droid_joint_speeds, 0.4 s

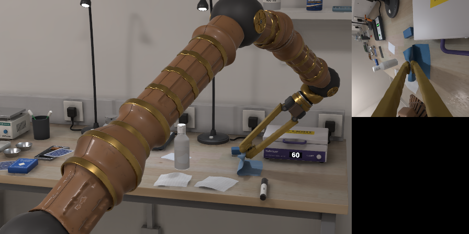R joints -22 58 62 38 88 -41, 876 566 65, -56 44 -70, 55 -43 -71, 2. Camera -209 -875 654, 48 84 -26, 87 -50 -1

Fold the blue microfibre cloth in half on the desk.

[0.12, 0.26, -0.26, 0.27, 0.36, -0.05, 0.96]
